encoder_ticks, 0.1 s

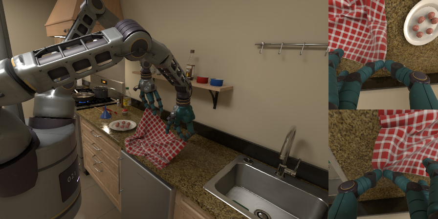R joints -32 71 12 67 -34 48 -69, 695 389 169, 12 14 -98, -63 78 4, 0, tips 0 -17 232, 37 124 232, 0 11 234, -37 125 232. L joints 66 14 23 111 -42 37 -62, 427 722 263, 6 19 -98, -70 70 9, 0, tips 0 18 231, 37 -125 232, 0 -8 234, -37 -124 232. Torso joints 283. Camera 541 -620 669, 2 95 -31, 100 0 7
1679,2861,2181,2812,1663,2595,1261,0,0,-17,232,37,124,232,0,11,234,-37,125,232,2804,2209,2306,3312,1571,2470,1346,0,0,18,231,37,-125,232,0,-8,234,-37,-124,232,283

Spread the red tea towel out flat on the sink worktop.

1690,2808,2187,2855,1662,2603,1247,0,0,-6,227,37,124,232,0,-7,227,-37,125,232,2829,2165,2320,3342,1628,2469,1300,0,0,10,227,37,-125,231,0,7,227,-37,-125,231,283
